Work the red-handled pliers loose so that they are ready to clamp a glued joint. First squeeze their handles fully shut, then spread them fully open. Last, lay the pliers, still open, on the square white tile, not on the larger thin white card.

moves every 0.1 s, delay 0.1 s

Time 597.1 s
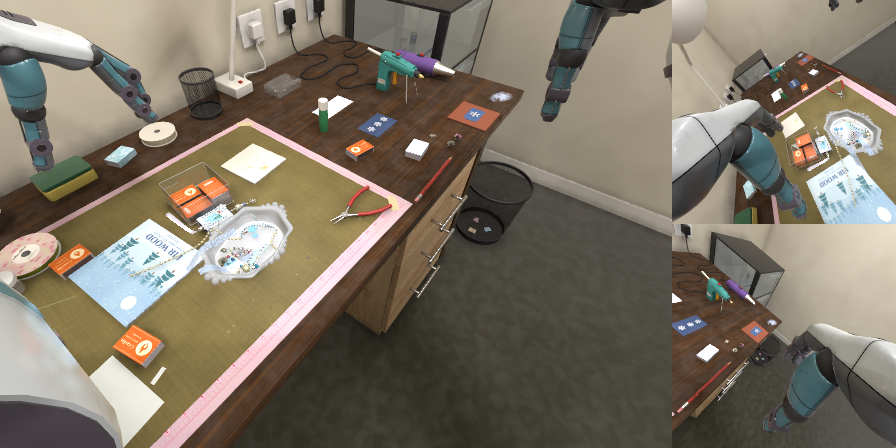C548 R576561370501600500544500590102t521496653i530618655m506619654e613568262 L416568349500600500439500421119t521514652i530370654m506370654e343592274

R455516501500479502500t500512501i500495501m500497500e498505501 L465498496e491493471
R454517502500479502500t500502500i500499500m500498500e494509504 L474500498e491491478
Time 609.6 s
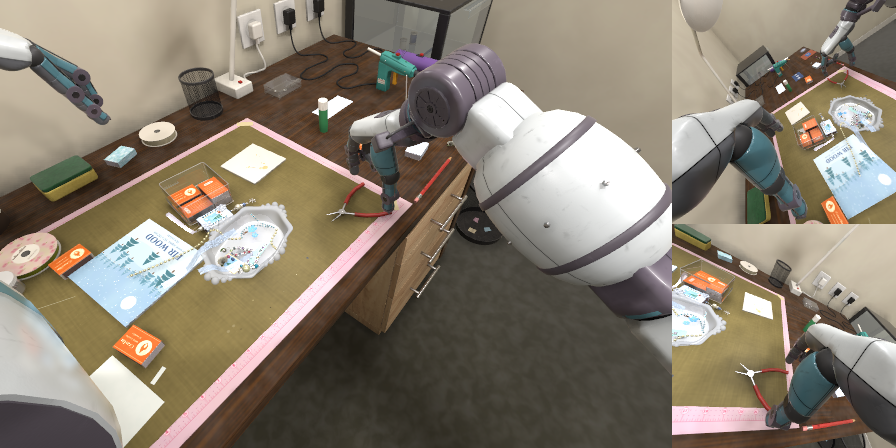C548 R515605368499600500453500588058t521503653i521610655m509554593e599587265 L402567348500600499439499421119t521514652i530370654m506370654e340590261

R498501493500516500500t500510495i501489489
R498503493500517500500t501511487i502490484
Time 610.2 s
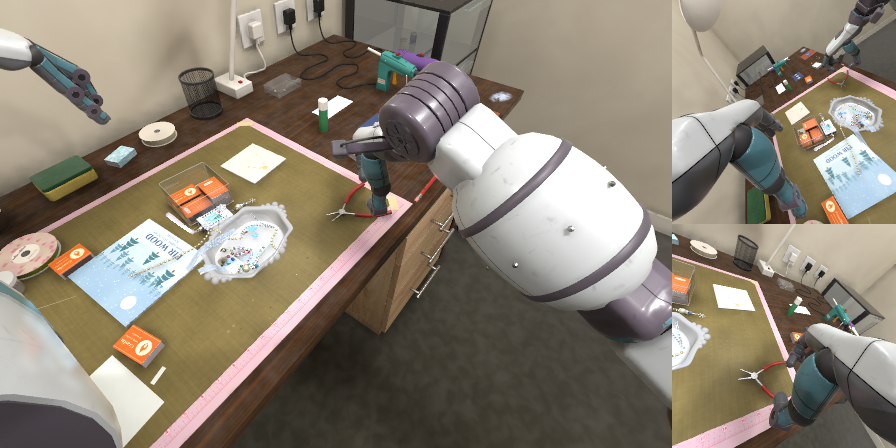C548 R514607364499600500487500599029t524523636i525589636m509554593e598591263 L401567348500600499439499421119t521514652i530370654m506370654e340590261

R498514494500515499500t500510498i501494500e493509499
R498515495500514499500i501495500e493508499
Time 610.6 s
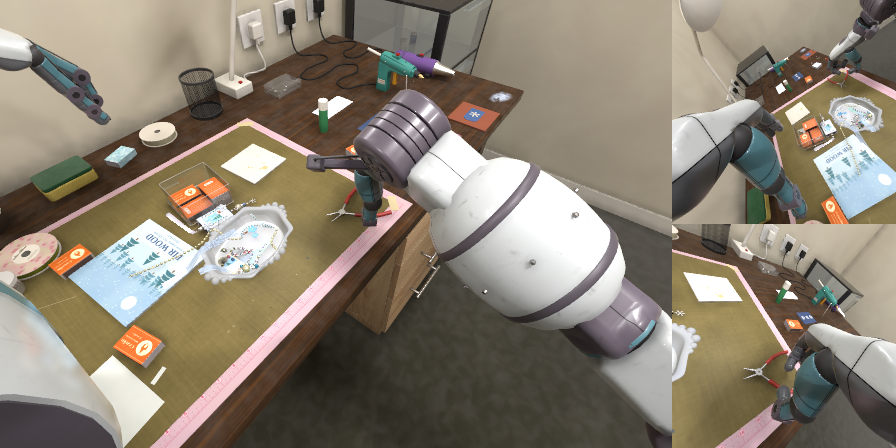C548 R514613362500600500508500600015t524533634i526581636m509554593e595596263 L402567348500600499439499421119t521514652i530370654m506370654e340590261

R499504497500507500500t500501500
Rt500502500
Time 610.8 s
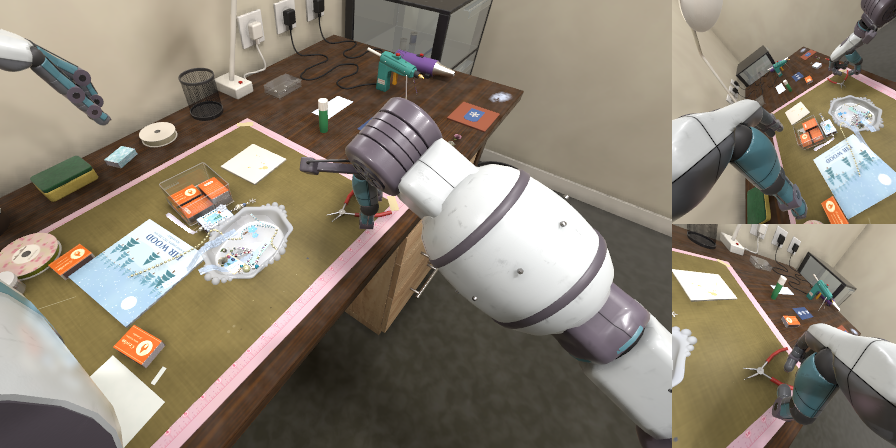C548 R514615361499600500514500599013t524534634i526580636m509554593e593597263 L402568348500600499439499421119t521514652i530370654m506370654e340590261

Rt500501499i500498499m500500499
Ri499500500
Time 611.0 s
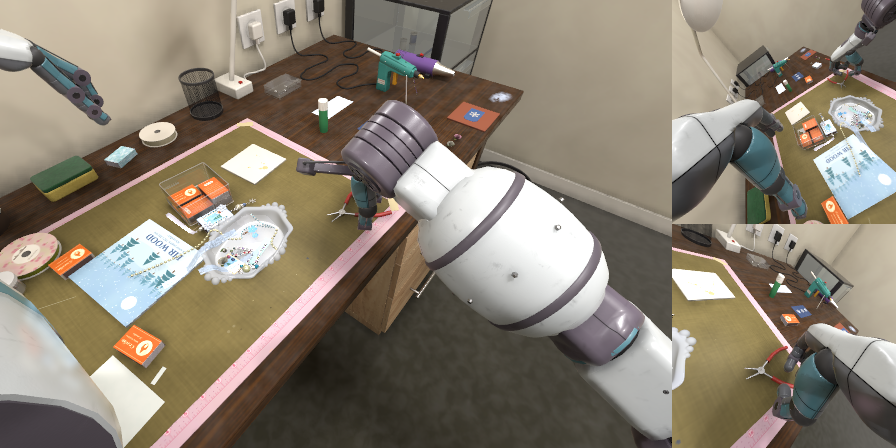C548 R513615361500600500516500599012t524535634i526580636m509554593e593598263 L402567348500600499439499421119t521514652i530370654m506370654e340590261

Ri500499500
R500501500t500502500i500501500
R500503500
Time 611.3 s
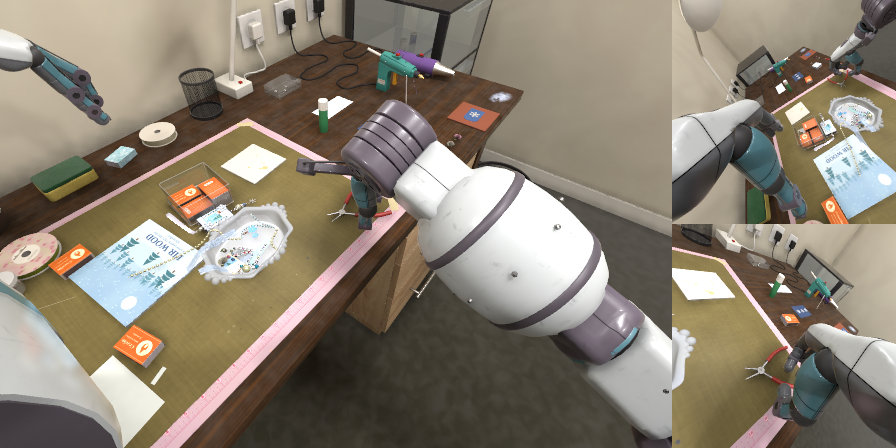C548 R513615361500600500516500599011t524535633i526579635m509554593e593598263 L402567348500600499439499421119t521514652i530370654m506370654e340590261

R500505500
R500505500
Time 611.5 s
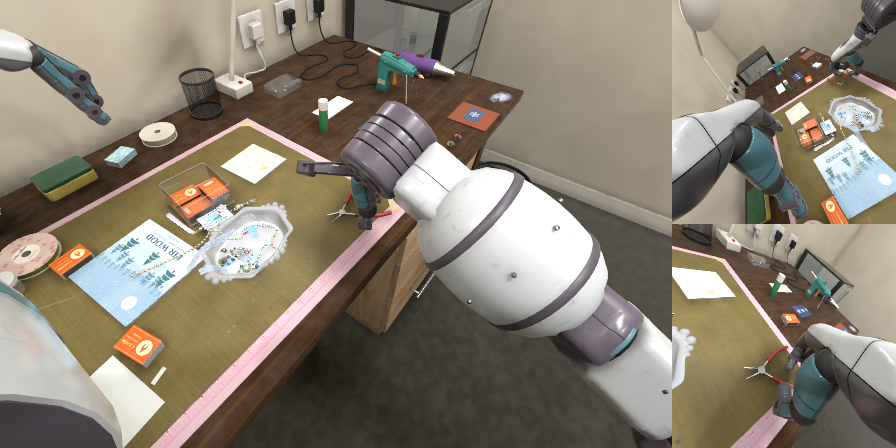C548 R513616361500600500516500599010t524536633i526580635m509554593e592598263 L402568348500600499439499421119t521514652i530370654m506370654e340590261

R500505500
R500505500
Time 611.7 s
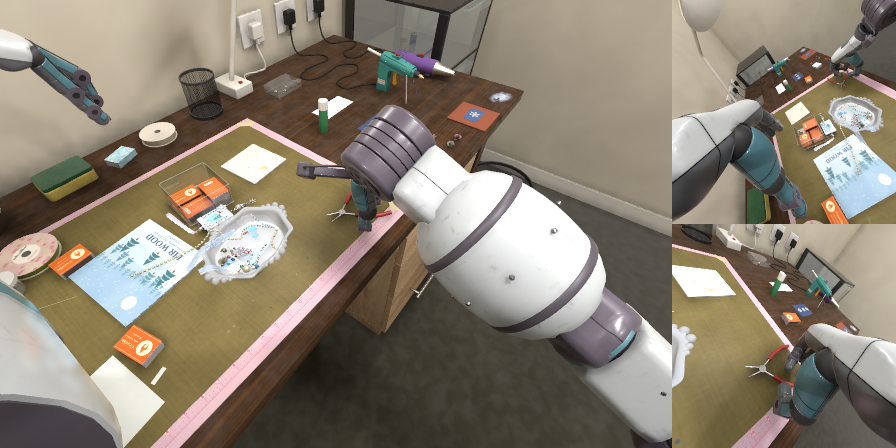C548 R513617361500600500516500599010t524537633i526580635m509554593e592599262 L402567348500600499439499421119t521514652i530370654m506370654e340590261

R500505500
R500505500
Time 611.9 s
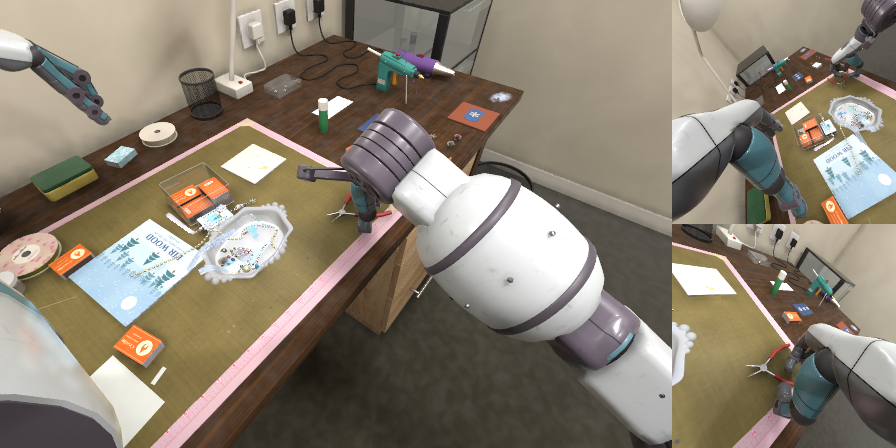C548 R513618361500600500516500599010t524537633i526580635m509554593e592599262 L402567348500600499439499421119t521514652i530370654m506370654e340590261

R500505500
R500506500
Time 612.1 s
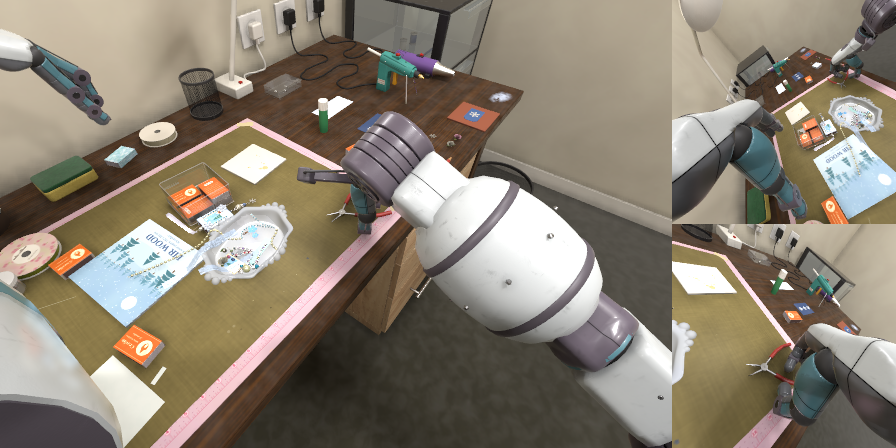C548 R513619361500600500516500599010t524537633i526580635m509554593e592600262 L402567348500600499439499421119t521514652i530370654m506370654e340590261

R500505499t500501500i500498500
R500500500t500504500i500496500
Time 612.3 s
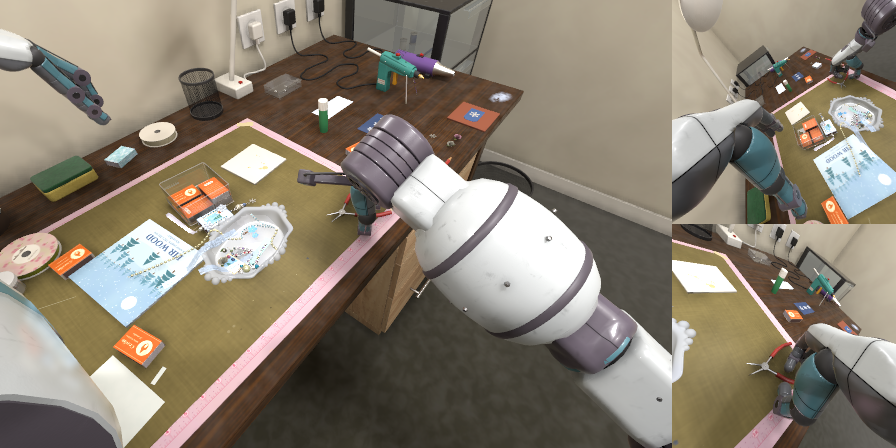C548 R513619361500600501516500599010t524537633i526580634m509554593e592600261 L402567348500600499439499421119t521514652i530370654m506370654e340590261

Ri500496501
Ri500496501
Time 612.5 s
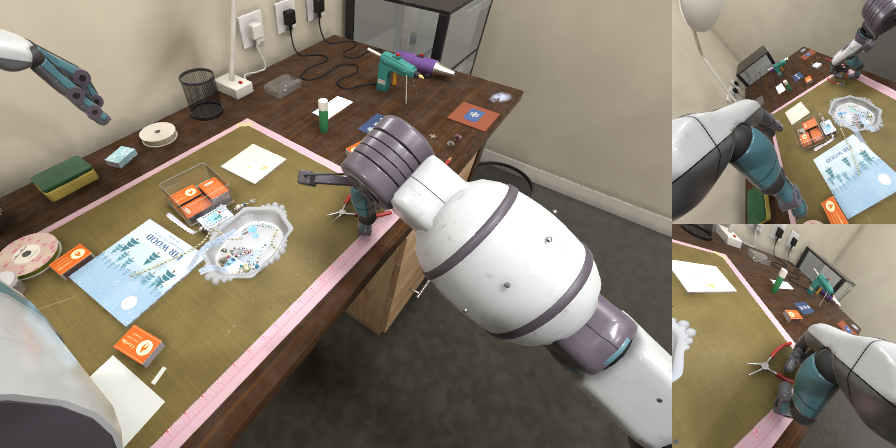C548 R513619361500600500516500599007t524539633i526577635m509554592e592600261 L402567348500600499439499421119t521514652i530370654m506370654e340590261

Rt500503500i500496500
Ri500496500
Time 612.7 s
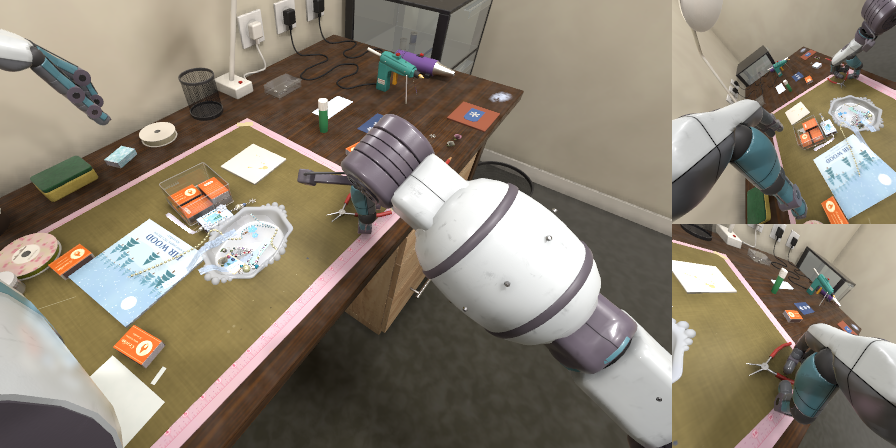C548 R513619361500600500516500599004t524540633i527575635m509554592e592600261 L402568348500600499439499421119t521514652i530370654m506370654e340590261

Rt500503500i500495500
R500500500t500503500i500496500
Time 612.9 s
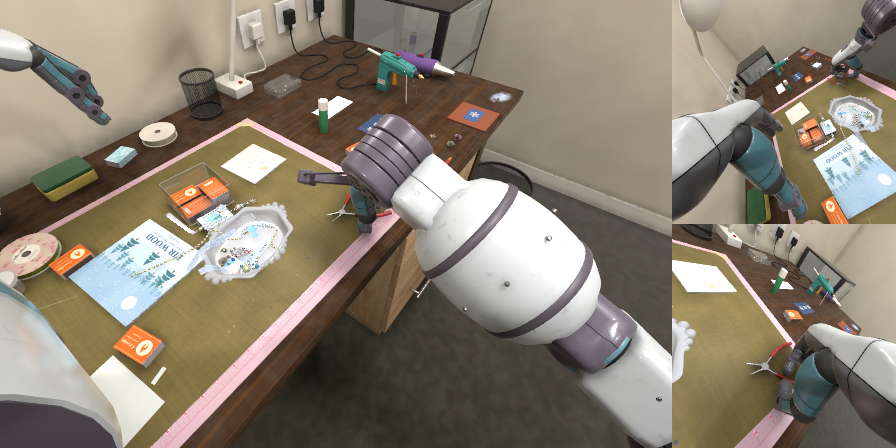C548 R513619361500600500516500599001t524542633i527572635m509554592e592600261 L402567348500600499439499421119t521514652i530370654m506370654e340590261

Rt500504500i500496500
Rt500504500i500496500
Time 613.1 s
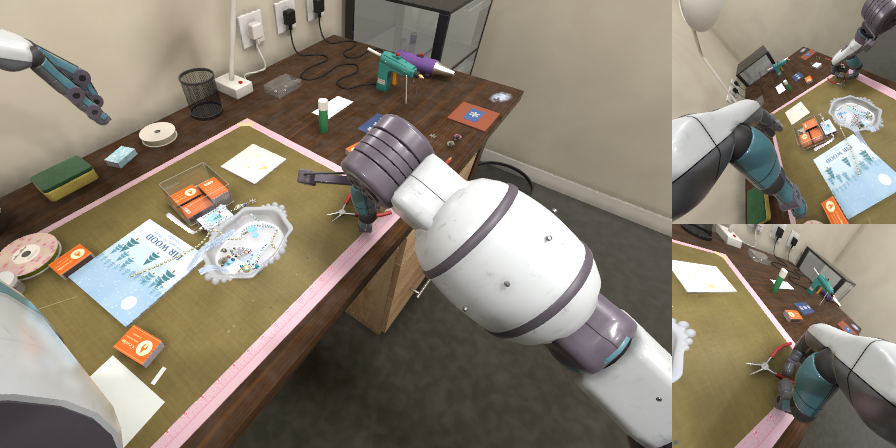C548 R513619361500600500516500599000t524544633i527570635m509554592e592600261 L402567348500600499439499421119t521514652i530370654m506370654e340590261

Rt500504500i500496500
Rt500501499i500499499
Rt501502498i501498498m500500498
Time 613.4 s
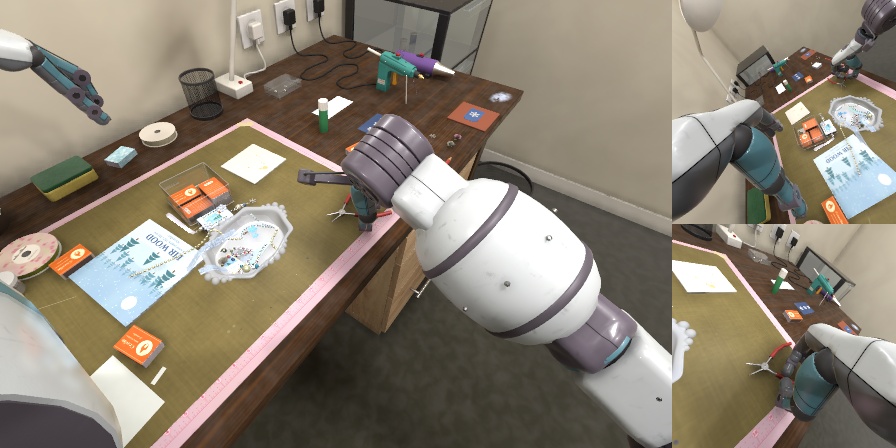C548 R513619361500600500516500599000t524546634i527568636m509554592e592600261 L402567348500600499439499421119t521514652i530370654m506370654e340590261

Rm500500497
Rt501504498i501496498m500500496
Rt500505498i500495498m500500496
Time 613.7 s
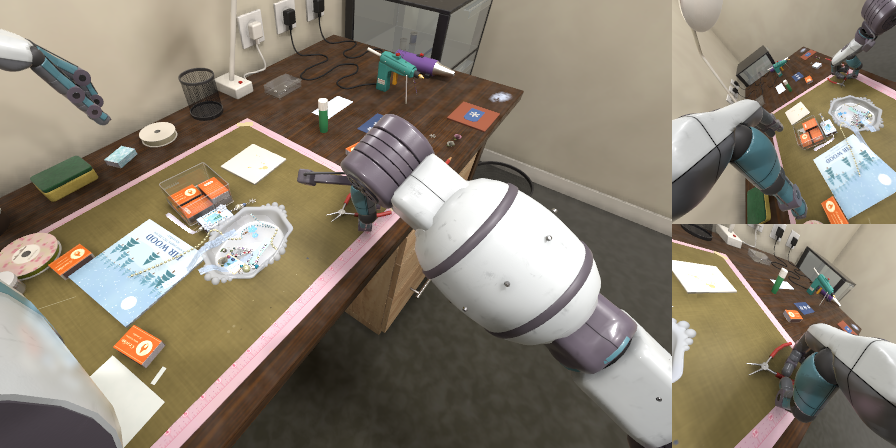C548 R513619361500600500516500599000t524546633i528568635m509554590e592600261 L402567348500600499439499421119t521514652i530370654m506370654e340590261

Rm500500496
Rt501506498i501494498m500500496
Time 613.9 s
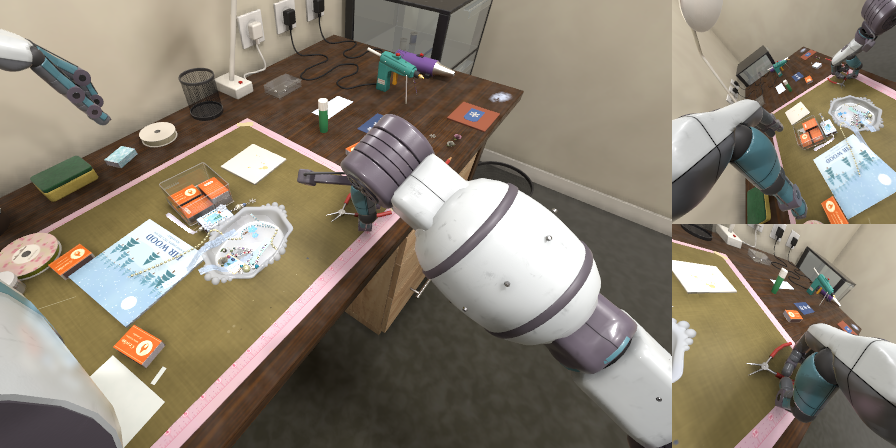C548 R513619361500600500516500599000t524546633i527568635m509554588e592600261 L402567348500600499439499421119t521514652i530370654m506370654e340590261

Ri501494497m500500497
Ri501493497m500501497
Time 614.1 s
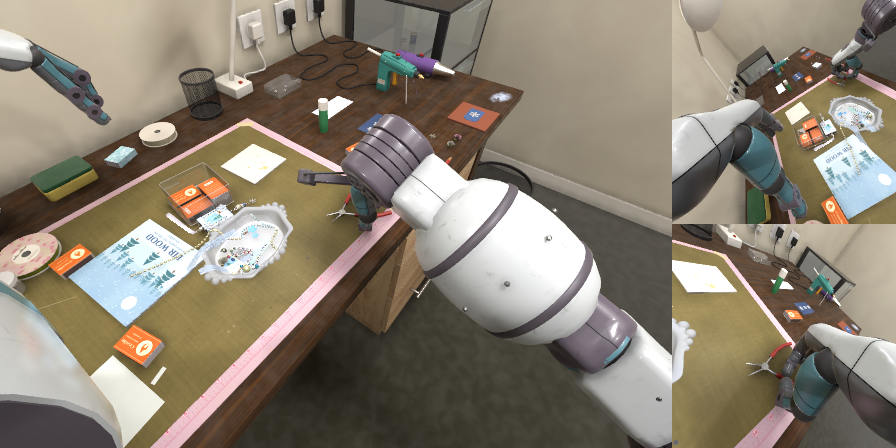C548 R513619361500600500516500599000t524546633i527568635m509554585e592600261 L402567348500600499439499421119t521514652i530370654m506370654e340590261

Rt501507497i501493496m500501497
hold
